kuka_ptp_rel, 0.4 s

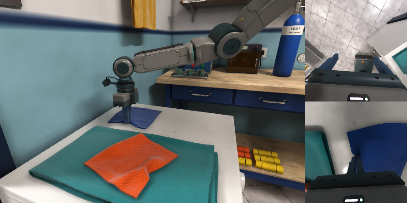R joints 37 26 40 22 -80 23, 642 -547 868, 1 1 -100, -69 -72 -2, 4. L joints 48 0 68 0 -116 0, 726 240 1108, 0 0 -100, 0 -100 0, 110. Torso joints 940. Camera 787 48 1167, -37 -86 -34, -92 40 -2

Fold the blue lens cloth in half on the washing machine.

R: PTP_REL {A1 -5.69, A2 5.06, A3 5.06, A4 20.65, A5 4.45, A6 -4.59}
R: GRIP(0.2)
L: PTP_REL {A1 0.12, A2 0.09, A3 -0.41, A4 0.12, A5 0.23, A6 -0.02}
